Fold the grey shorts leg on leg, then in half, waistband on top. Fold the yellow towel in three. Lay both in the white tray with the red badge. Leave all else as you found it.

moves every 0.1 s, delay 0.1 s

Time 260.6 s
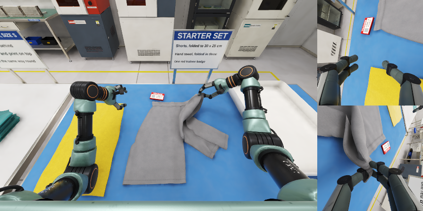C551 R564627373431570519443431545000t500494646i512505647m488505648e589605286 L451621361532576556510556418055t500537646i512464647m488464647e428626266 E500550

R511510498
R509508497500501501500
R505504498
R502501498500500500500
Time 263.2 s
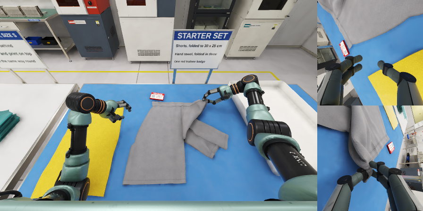C551 R572638373421561509450429549000t500494646i512505647m488505648e590594294 L455628340540583540442556441036t500526645i512474647m488474646e423629255 E500550

Lm500501500
Li500501499
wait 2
L499499498
R499499498
hold
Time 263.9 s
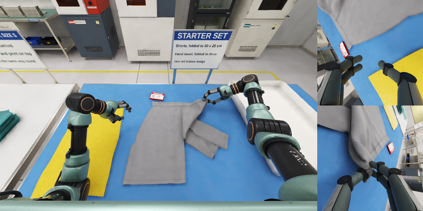C551 R572638373421561509450429549000t500494646i512505647m488505648e590594294 L454629340540583540441556442036t500527645i512474646m488475647e423629255 E500550

hold
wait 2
R498498498 B500499500
B500498501
R498499498 B500496502
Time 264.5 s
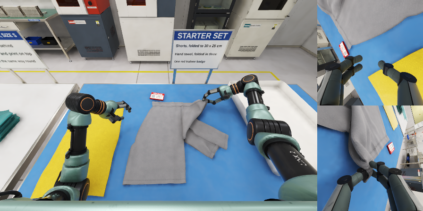C551 R572638373422561509450429549000t500494646i512505647m488505648e590595293 L454629340540583540441556441036t500527645i512474646m488475647e423629255 E500550

R497498499 B499495502
R496498499500501500500 B499494502
R496498498 B499493502
R495499497 B499492503
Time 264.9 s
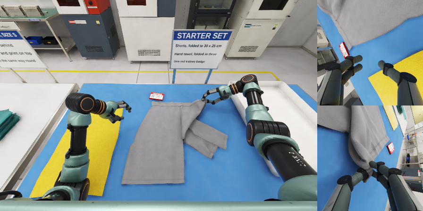C551 R570638373422562509450429550000t500494646i512505647m488505648e590596292 L454629340540583540441556442036t500527645i512474646m488475647e423629255 E500550

R495500498500501501500 B499492504
R494499498 B499491504
R493498498501501500500 B499489504
R493499497 B499488505
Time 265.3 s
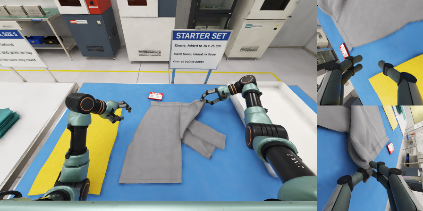C551 R568638373421561510451429550000t500494646i512505647m488505648e590598291 L454629340540583540441556441036t500527645i512474646m488475647e423629255 E500550

R493499497500501500500 B499487505
R492499498 B499487505
R491498498500501500500 B499486505
R491498498500501500500 B499486506
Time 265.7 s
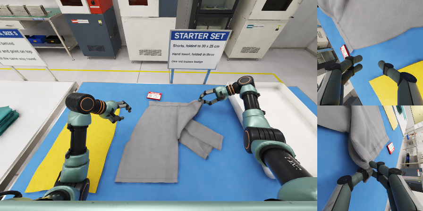C551 R565638372422561511452429551000t500494646i512505647m488505648e589602289 L454629340540583540441556442036t500527645i512474646m488475647e423629255 E500550

R491499497500501500500 B498485506
R491499498500501500500 B498484506
R491499498500502500500 B498484506
R490499498 B499483507
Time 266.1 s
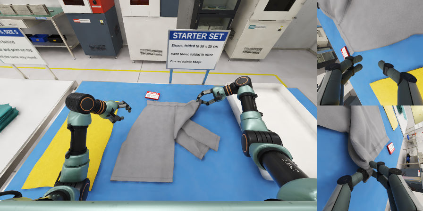C551 R561638372422561512452429552000t500494646i512505647m488505648e588605287 L454629340540583540441556442036t500527645i512474646m488475647e424629255 E500550

R490499498500501501500 B499484507
R490498498 B498483507
R489499497500501500500 B498483506
R490498497501502500500 B499483506
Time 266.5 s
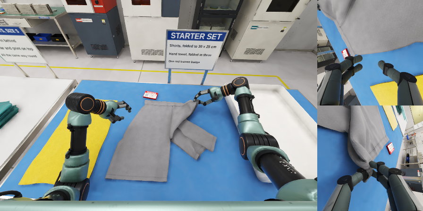C551 R557638371422561514454429553000t500494646i512505647m488505648e586607285 L454629340540583540441556441036t500527645i512474646m488475647e424629254 E500550

R490499498 B499483507
R490500499500501500500 B498483507
R490499499500501500500 B498484506
R490498498500502500500 B498484506
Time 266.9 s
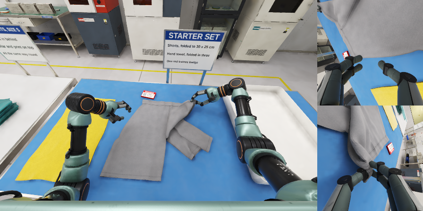C551 R552638371422561516455429553000t500494646i512505647m488505648e584610284 L454629340540583540441556441036t500527645i512474646m488475647e423629254 E500550

R491498498 B499484507
R491499498500501500500 B499484506
R491499499500501500500 B498485506
R491499499500501500500 B498485506
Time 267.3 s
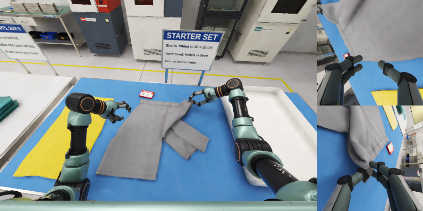C551 R549638371423561517456429554000t500494646i512505647m488505648e582611283 L454629340540583540441556442036t500527645i512474646m488475647e423629255 E500550

R492498498500501500500 B499486506
R492499498500501500500 B499487505
R492500499500501500500 B499488504
R493499499 B499489504
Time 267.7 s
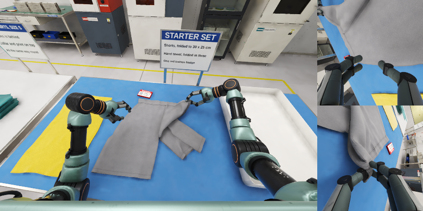C551 R545638371423561518456429555000t500494646i512505647m488505648e580613282 L454629340540583540441556441036t500527645i512474646m488475647e423629255 E500550

R494498499500501500500 B499490504
R494499499 B499490504
R494499499 B499491504
R496499499 B499492503
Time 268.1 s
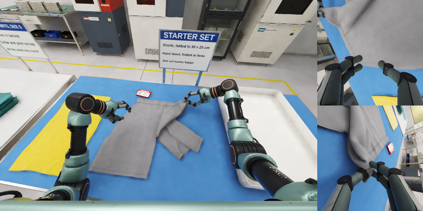C551 R542638371423561519457429556000t500494646i512505647m488505648e578614281 L454629340540583540441556442036t500527645i512474646m488475647e423629255 E500550

R496498499500501500500 B499493503
R496498499 B499494502
R497499498 B500496502
B500497501
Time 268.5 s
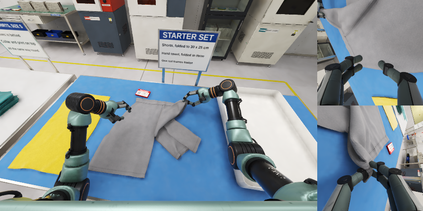C551 R541638371423561520458429556000t500494646i512505647m488505648e577615281 L454629340540583540441556442036t500527645i512474646m488475647e423629255 E500550

R499499499
R499499499
hold
hold
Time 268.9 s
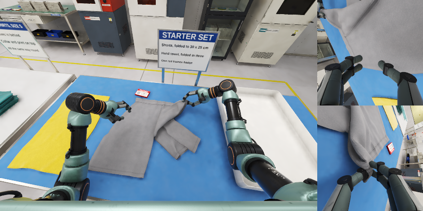C551 R540638371423561520458429556000t500494646i512505647m488505648e577615281 L454629340540583540441556441036t500527645i512474646m488475647e423629255 E500550

hold
hold
L500498499
Re499496501 L500496499e501496501
R500499499e499493500 L500493499e501493501
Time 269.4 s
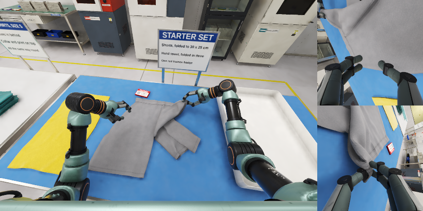C551 R540638371423561520458429556000t500494646i512505647m488505648e577615281 L454628340540583540441556441036t500527645i512474646m488475647e423629255 E500550

R500500499e498491500 L500490499e501490500
Re498489500 L500488499e500488501
Re498487500 L500485499e500486501
Re498485500 L500483499e500483501
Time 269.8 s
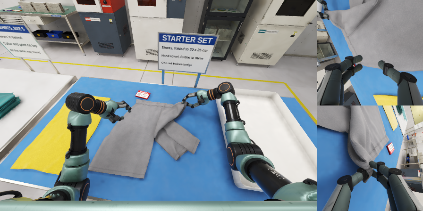C551 R540644371423561520458429556000t500494646i512505647m488505648e576615280 L454628340540583540441556442036t500527645i512474646m488475647e423629255 E500550

Re497482500 L500481499e500481501
Re497481500 L500480499e500480500
Re497480501 L500479499e500480501
Re497480502 L500479499e500480501
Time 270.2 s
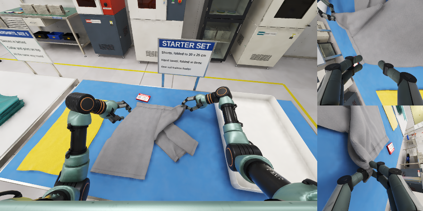C551 R540652371423561520458429556000t500494646i512505647m488505648e575616280 L454628340540583540441556442036t500527645i512474646m488475647e423629255 E500550

Re497479502 L500477499e500479502
Re497478503 L499477499e500479502
Re497477503 L499478499e500479501
Re497477504 L500479499e501479500
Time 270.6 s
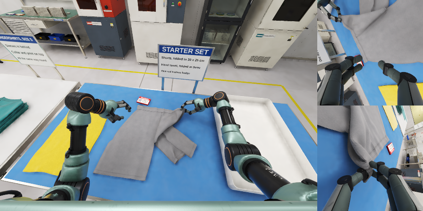C551 R540661371423561520458429556000t500494646i512505647m488505648e574615281 L454628340540583540441556441036t500527645i512474646m488475647e423629255 E500550

Re497476505 L500481499e501480500
Re497476506 L500482499e501480499
Re497479506 L500484499e501483499
R500498499e498482506 L500486499e501486501
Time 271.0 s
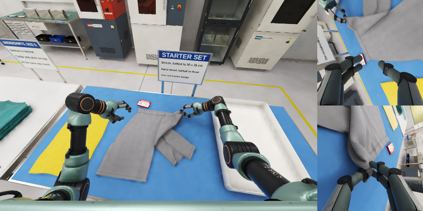C551 R540669371423561520458429556000t500494646i512505647m488505648e573614283 L454629340540583540441556442036t500527645i512474646m488475647e423629255 E500550

Re498486505 L500489499e501489501
Re499489504 L500491499e501492501
L500493499e500494501
hold
